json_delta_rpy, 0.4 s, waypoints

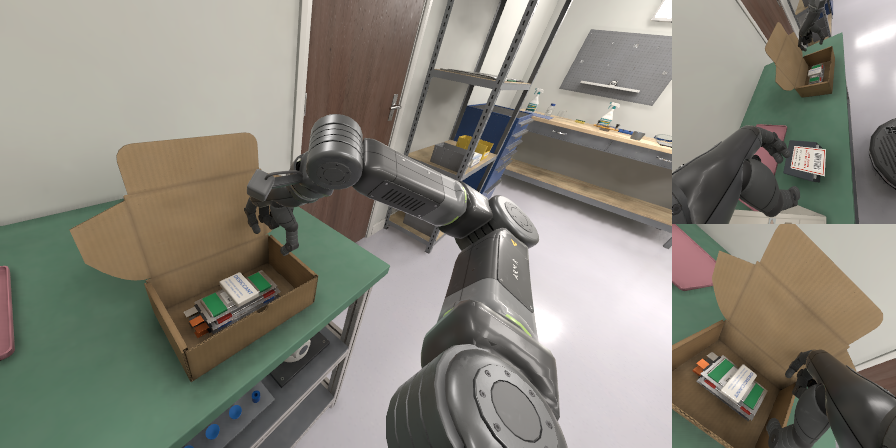R 398 -373 150, 0 0 -100, 99 -14 0, 41, tips 15 8 117, 15 86 118, 6 43 74, -10 40 66, -21 39 60. L 442 178 287, -5 9 -99, -47 88 11, 42, tips 15 -18 124, 24 -75 125, 7 -75 125, -10 -40 66, -21 -39 59. Base. Head -58 28. Camera 127 -78 460, 37 -75 -55, -84 -52 14

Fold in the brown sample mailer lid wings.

{"right": {"position": {"x": 21.8, "y": 46.9, "z": -0.8}, "rotation": {"roll": 0.1, "pitch": 0.2, "yaw": 2.1}, "thumb": {"thumb_x": -0.8, "thumb_y": -0.2, "thumb_z": -0.2}, "index": {"index_x": -0.1, "index_y": -0.4, "index_z": 0.2}, "middle": {"middle_x": 0.0, "middle_y": 0.7, "middle_z": -0.2}, "ring": {"ring_x": -0.2, "ring_y": 0.3, "ring_z": 0.2}, "little": {"little_x": -0.1, "little_y": 0.1, "little_z": 0.3}}, "left": {"position": {"x": -0.2, "y": -0.4, "z": 0.1}, "rotation": {"roll": 0.1, "pitch": -0.2, "yaw": -0.4}, "thumb": {"thumb_x": 0.1, "thumb_y": 0.2, "thumb_z": 0.0}, "index": {"index_x": 0.0, "index_y": -0.1, "index_z": 0.0}, "middle": {"middle_x": 0.0, "middle_y": -0.1, "middle_z": 0.0}, "ring": {"ring_x": 0.0, "ring_y": 0.1, "ring_z": 0.0}, "little": {"little_x": 0.3, "little_y": 0.0, "little_z": -0.2}}, "base": {"forward": -9.2, "left": -27.9, "turn_left": -1.5}, "head": {"pan": 0.6, "tilt": -0.1}}
